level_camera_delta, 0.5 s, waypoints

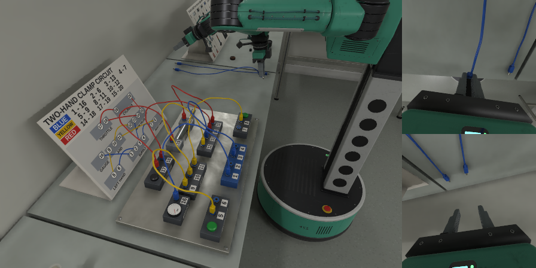R -116 549 1333, -75 59 30, -37 0 -93, 44. L 279 607 1153, 17 98 -6, 40 -1 92, 12. Base. Camera 684, 0 65 76, 100 1 0

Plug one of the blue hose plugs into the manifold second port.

R500567490500505500500 L496498484507502519488 B500500500
